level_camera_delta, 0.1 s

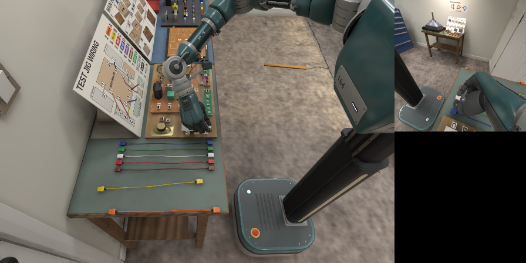R 49 650 475, 51 86 1, 2 0 -100, 3, tips 15 34 124, 16 60 125, 6 44 74, -10 40 66, -22 39 59. Base. Camera 1550, 1 82 57, 100 -1 0

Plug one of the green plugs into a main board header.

R504532486500500493502t500498500i500501500m500500500r499500500l500500500 B500500500
